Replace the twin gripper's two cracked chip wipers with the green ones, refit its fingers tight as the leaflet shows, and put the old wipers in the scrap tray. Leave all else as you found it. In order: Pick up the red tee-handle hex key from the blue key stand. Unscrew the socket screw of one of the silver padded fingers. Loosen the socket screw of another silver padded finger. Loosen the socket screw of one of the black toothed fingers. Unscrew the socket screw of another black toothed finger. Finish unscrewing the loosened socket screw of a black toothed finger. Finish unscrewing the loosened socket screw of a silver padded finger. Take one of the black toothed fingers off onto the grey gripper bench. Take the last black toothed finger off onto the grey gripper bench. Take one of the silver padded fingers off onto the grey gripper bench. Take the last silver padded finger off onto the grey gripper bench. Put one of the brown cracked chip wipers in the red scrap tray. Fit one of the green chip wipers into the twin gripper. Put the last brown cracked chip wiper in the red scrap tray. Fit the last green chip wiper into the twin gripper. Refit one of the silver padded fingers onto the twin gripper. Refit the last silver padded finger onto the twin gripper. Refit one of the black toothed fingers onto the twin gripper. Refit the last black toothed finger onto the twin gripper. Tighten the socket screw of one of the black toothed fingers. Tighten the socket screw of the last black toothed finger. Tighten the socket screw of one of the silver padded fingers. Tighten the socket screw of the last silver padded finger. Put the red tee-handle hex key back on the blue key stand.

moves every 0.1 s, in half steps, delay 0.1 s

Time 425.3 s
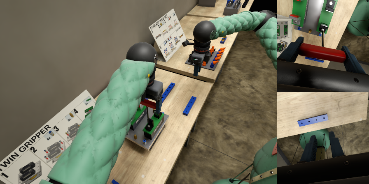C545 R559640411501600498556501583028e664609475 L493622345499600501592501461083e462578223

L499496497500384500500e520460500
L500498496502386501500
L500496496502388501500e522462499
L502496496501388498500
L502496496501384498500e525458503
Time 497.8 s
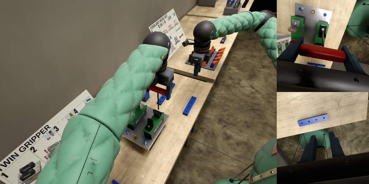C545 R559640411501600498556501583028e664609475 L505623363499600500588501453083e466566243

L500496496500386500500
L502496496500386500500e534450503
L504496497500386500500
L502496496502388501500e539448507
L501496498502388501500
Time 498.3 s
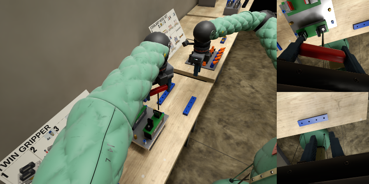C545 R559640411501600498556501583028e664609475 L505623363500600499585501553083e475552241

L501496498500388500500e546446510
L499496497500386500500
L500494496500386500500
L500496496500384500500e560442519
L500496496500386500500
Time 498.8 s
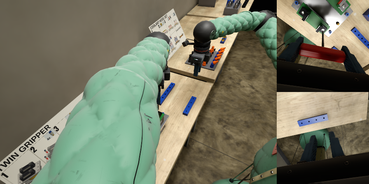C545 R559640411501600498556501583028e664609475 L505623362500600499498501600083e489537241

L501496498500394500500
L501496498500432500500
hold
hold
hold
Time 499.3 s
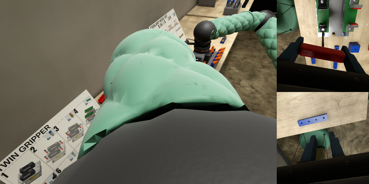C545 R559640411501600498556501583028e663608475 L505623363501600500433501574083e501526243

L501510498502490501500e484514515
L503520499502480501500e474522519
L502520501500476500500e479516521
L500514500500476500500
L501510498
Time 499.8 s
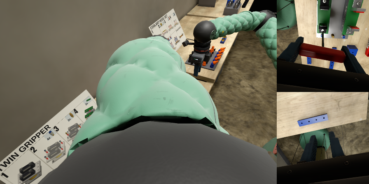C545 R559640411501600498556501583028e663608475 L505626363501600500425500566083e499528244

L502506496
L502504496500500500500
L501506498
hold
hold
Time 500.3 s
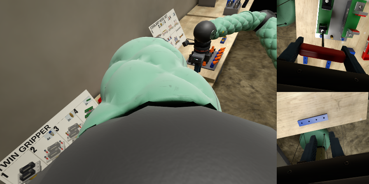C545 R559640411501600498556501583028e663608475 L505628363500600500421500561083e500527245

L500492496
L501480494
L501470494
L502470496
L502480496
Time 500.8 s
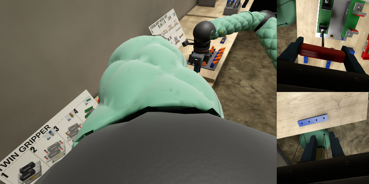C545 R559640411501600498556501583028e663608475 L505625363501600500421501561083e500527244

hold
hold
hold
L501508498
L502518496
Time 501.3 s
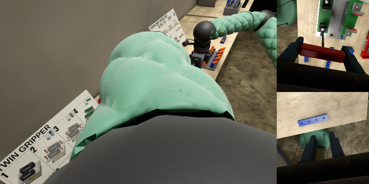C545 R559640411501600498556501583028e663608475 L505623363501600500421501561083e500527243

L502520496
L502514496
L501510498
L501506498
L499504497
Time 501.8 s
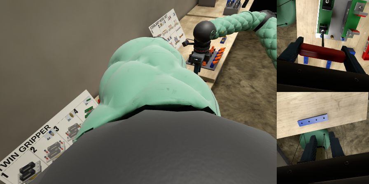C545 R559640411501600498556501583028e663608475 L505628363501600500421501561083e499528245

L500504496
hold
hold
L501500498
hold
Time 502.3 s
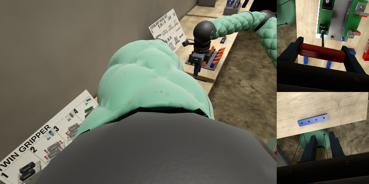C545 R559640411501600498556501583028e663608475 L505629363501600500421501561083e499528245

L501500498502506501500
L499500497502542501500
L500500496500582500500
L498500495500602500500
L500500496502606501500e435564498
